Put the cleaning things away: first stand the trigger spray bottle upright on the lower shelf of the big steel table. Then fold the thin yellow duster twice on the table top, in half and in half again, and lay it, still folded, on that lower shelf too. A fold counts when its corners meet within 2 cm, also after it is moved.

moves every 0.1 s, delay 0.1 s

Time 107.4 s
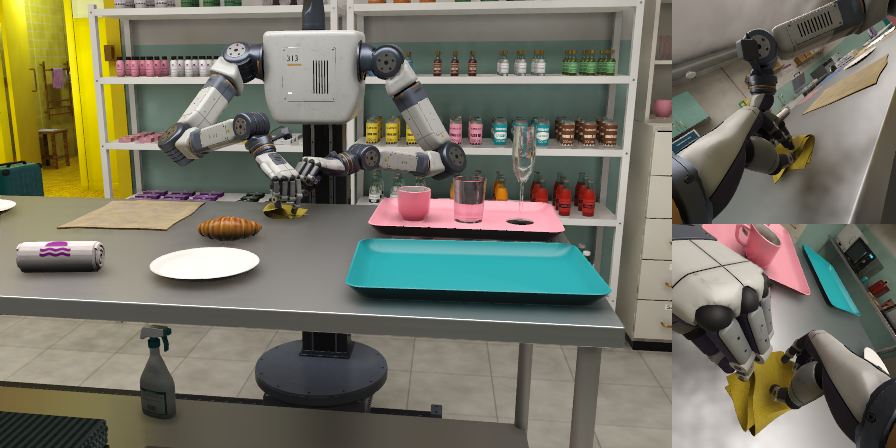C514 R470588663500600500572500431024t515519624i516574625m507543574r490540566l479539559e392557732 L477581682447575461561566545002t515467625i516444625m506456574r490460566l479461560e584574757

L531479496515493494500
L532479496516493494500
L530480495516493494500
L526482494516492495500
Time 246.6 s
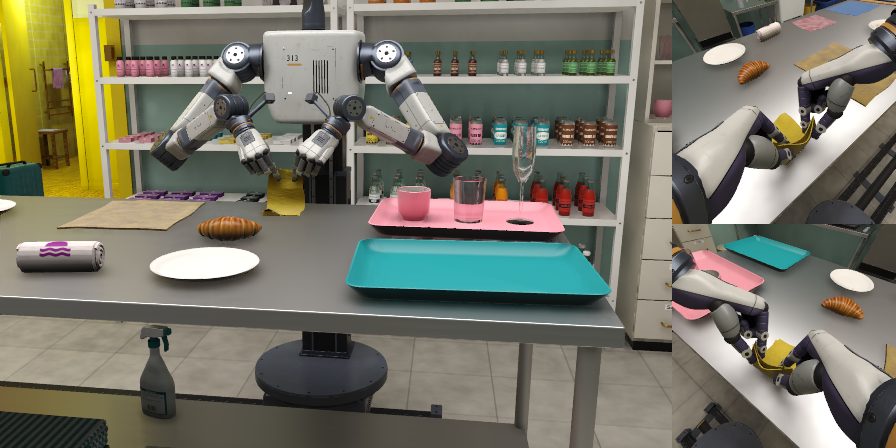C514 R462573690547586518513513402000t515536626i517552626m507545563r490543556l478541551e379565756 L476573688461586532545487589000t515462626i516447626m507455563r490457556l478458551e576565722

R497506484515510499500 L497506484514490496500
R496509483515509498500 L497509483515491496500
R496509484513508498500 L497510483513492497500
R497509486511507498500 L497509485511493497500
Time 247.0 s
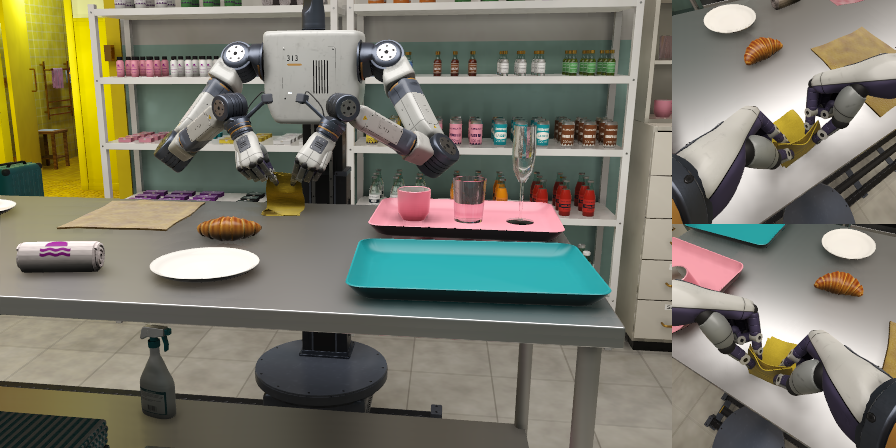C514 R461575684552580529500534406000t514536626i517552626m507545563r490543556l478542551e384564748 L475575683461581544531466589000t515462626i516447626m507455563r490457556l478458551e569564717

R497507489508505498500 L498507489508495498500
R498506492506503499500 L499505492505496499500
R499503495503502500500 L499503496503498499500
hold
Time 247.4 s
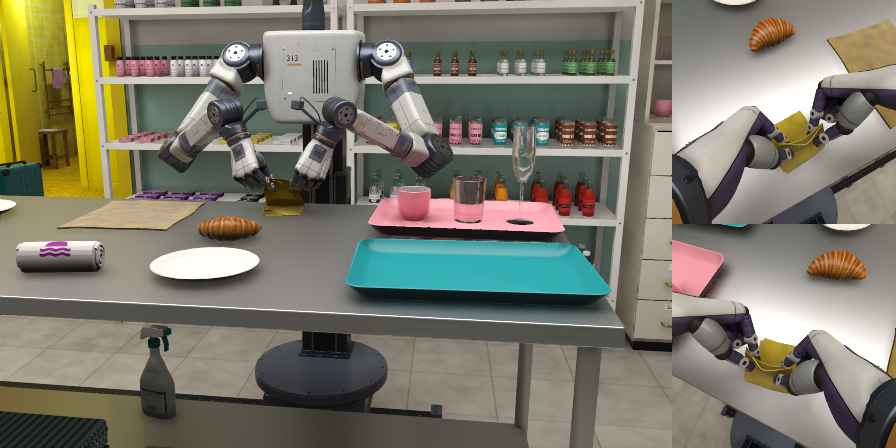C514 R460578680556575535494546412000t514536626i517552626m507545563r490543556l478542551e387564745 L474578678459575551523454586000t514462626i516447626m507455563r490457556l478458551e566564714

hold
hold
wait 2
R500500501
hold
